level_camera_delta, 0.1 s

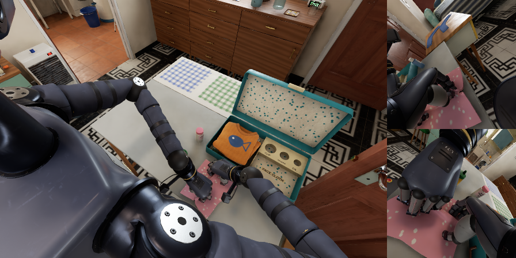R 97 747 264, -2 100 2, -70 -3 71, 47, tips 15 16 125, 21 77 126, 4 78 125, -13 78 122, -28 80 110. L 19 748 186, 0 100 0, -80 0 59, 0, tips 12 -46 121, 21 -56 126, 2 -57 125, -13 -50 122, -27 -52 110. Base. Camera 765, -1 82 58, 100 1 0

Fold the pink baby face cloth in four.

R500504501500500500501t500499500i500500500m500500500r500500500l500500500 L500503501500500501500t508470482i498522490m502512494r500500500l500500500 B500500500
